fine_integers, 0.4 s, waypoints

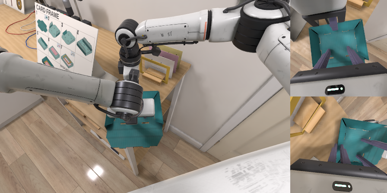R 508 -73 30, 0 0 -100, -97 23 0, 13. L 406 -51 18, 37 -9 -92, -23 -97 0, 69. Base. Head -16 52. Camera 138 -19 478, 59 -16 -79, -27 -96 0
50796,-7306,3007,-19512,24601,42,1321,40633,-5113,1811,30174,-3524,5978,6944,0,0,0,-2712,9106

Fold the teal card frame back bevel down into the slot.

50690,-7283,2516,-19516,24566,0,3027,40920,-5099,415,30192,-3458,5847,6942,14,-20,-8,-2687,9045
